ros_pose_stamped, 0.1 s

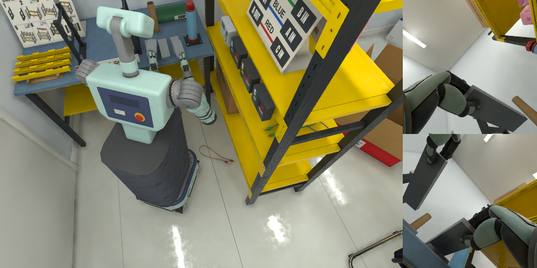R 549 -7 848, 86 51 -1, 0 0 100, 9, tips 13 29 104, 18 50 105, 3 51 105. L 452 130 919, 86 51 0, 0 0 -100, 9, tips 12 -28 104, 18 -49 105, 4 -49 105. Base. Camera -488 -505 1829, 47 19 -86, 30 -95 -5
right_pose: {position: {x: 0.5486, y: -0.0071, z: 0.8475}, orientation: {x: 0.351, y: 0.616, z: 0.613, w: 0.349}}
right_gripper: {position: 0.0087}
right_thumb: {thumb_x: 0.0131, thumb_y: 0.0290, thumb_z: 0.1042}
right_index: {index_x: 0.0180, index_y: 0.0499, index_z: 0.1051}
right_middle: {middle_x: 0.0032, middle_y: 0.0506, middle_z: 0.1050}
left_pose: {position: {x: 0.4517, y: 0.1295, z: 0.9192}, orientation: {x: -0.614, y: 0.349, z: -0.350, w: 0.615}}
left_gripper: {position: 0.0090}
left_thumb: {thumb_x: 0.0122, thumb_y: -0.0276, thumb_z: 0.1043}
left_index: {index_x: 0.0175, index_y: -0.0488, index_z: 0.1052}
left_middle: {middle_x: 0.0036, middle_y: -0.0495, middle_z: 0.1054}
base: {forward: 0.0000, left: 0.0000, turn_left: 0.000}

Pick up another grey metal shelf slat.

right_pose: {position: {x: 0.5471, y: -0.0085, z: 0.8640}, orientation: {x: 0.350, y: 0.615, z: 0.614, w: 0.350}}
right_gripper: {position: 0.0000}
right_thumb: {thumb_x: 0.0152, thumb_y: 0.0471, thumb_z: 0.0974}
right_index: {index_x: 0.0167, index_y: 0.0381, index_z: 0.1009}
right_middle: {middle_x: 0.0036, middle_y: 0.0439, middle_z: 0.1020}
left_pose: {position: {x: 0.4516, y: 0.1297, z: 0.9193}, orientation: {x: -0.613, y: 0.348, z: -0.351, w: 0.617}}
left_gripper: {position: 0.0000}
left_thumb: {thumb_x: 0.0132, thumb_y: -0.0465, thumb_z: 0.0974}
left_index: {index_x: 0.0169, index_y: -0.0368, index_z: 0.1002}
left_middle: {middle_x: 0.0039, middle_y: -0.0420, middle_z: 0.1019}
